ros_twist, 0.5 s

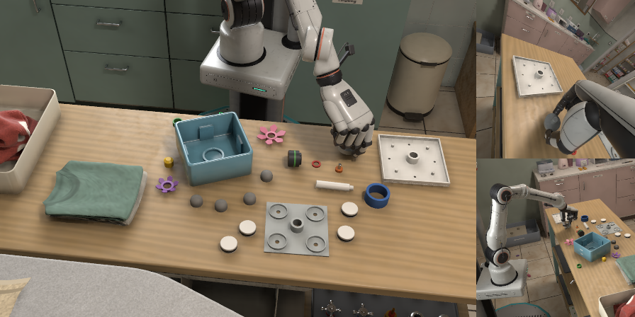R 486 441 32, 0 -1 -100, 53 85 0, 22, tips 22 36 176, 21 96 177, 9 64 89, -14 60 80, -31 59 72. Camera 1607 500 1087, -66 -22 -72, -32 95 1

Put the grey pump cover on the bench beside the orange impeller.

twist: {linear: {x: -0.002, y: 0.001, z: -0.018}, angular: {x: 0.00, y: 0.00, z: 0.00}}
gripper: {position: 0.026}
thumb: {thumb_x: -0.002, thumb_y: -0.028, thumb_z: 0.005}
index: {index_x: -0.003, index_y: 0.027, index_z: 0.006}
middle: {middle_x: 0.000, middle_y: 0.000, middle_z: 0.000}
ring: {ring_x: 0.000, ring_y: -0.002, ring_z: 0.000}
little: {little_x: 0.000, little_y: 0.000, little_z: 0.000}
